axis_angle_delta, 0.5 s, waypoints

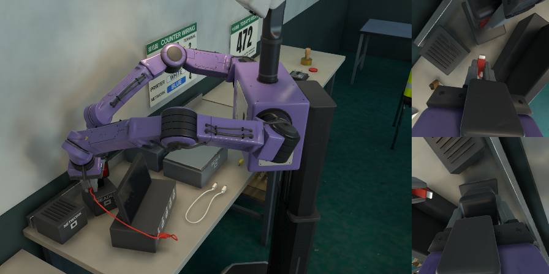R 641 -15 158, 18 11 -98, 54 -84 0, 65. L 631 108 175, 0 -29 -96, -100 -1 0, 16. Base. Camera 362 1162 992, -8 -85 -52, -100 9 1

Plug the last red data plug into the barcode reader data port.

right position: -1.2 -0.8 0.5; rotation: -0.01 0.00 -1.00 24.6; gripper: 5.4
left position: -0.1 0.0 0.1; rotation: 0.02 -1.00 0.00 0.1; gripper: 0.0
base: 0.0 0.0 0.0
